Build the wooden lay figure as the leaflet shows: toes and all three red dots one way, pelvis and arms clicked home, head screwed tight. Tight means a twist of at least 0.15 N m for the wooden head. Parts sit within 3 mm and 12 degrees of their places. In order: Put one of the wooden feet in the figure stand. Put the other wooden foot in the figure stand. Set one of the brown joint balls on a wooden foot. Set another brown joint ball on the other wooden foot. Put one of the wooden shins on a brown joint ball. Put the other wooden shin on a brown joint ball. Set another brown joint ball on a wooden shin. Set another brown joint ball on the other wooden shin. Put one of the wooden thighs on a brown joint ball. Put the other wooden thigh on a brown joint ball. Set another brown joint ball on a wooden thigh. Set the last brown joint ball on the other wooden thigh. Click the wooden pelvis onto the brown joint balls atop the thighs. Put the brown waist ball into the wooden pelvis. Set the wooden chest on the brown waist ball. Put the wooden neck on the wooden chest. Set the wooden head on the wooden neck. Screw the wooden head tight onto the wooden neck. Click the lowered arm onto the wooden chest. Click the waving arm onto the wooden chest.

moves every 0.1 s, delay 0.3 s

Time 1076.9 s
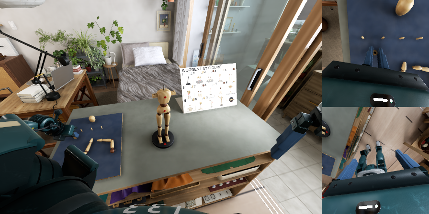C538 R567556276499600500586500449110e622534237 L383639361500591542600500500014e378554271 E531538

L530467499
L540466499e499496497
L545467499e500499502
L546468499e500498506
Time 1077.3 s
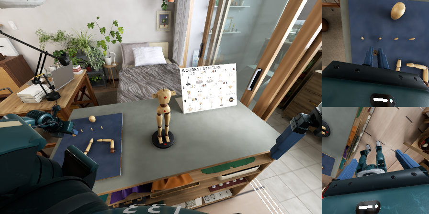C538 R567556276499600500586500449110e622534237 L386631361500591543600500500014e378553268 E531538

L547467500e500497511
L547468499
L547468499
L547467498500500499500
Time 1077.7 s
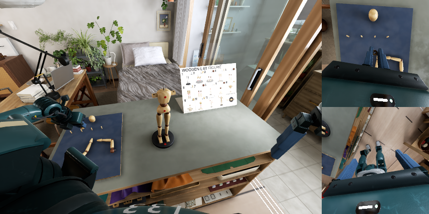C538 R567555276499600500586500449110e622534237 L404617360500590543600500500014e377551268 E531538

L547468499
L547468499e507496534
L547467499e510494539
L547467499
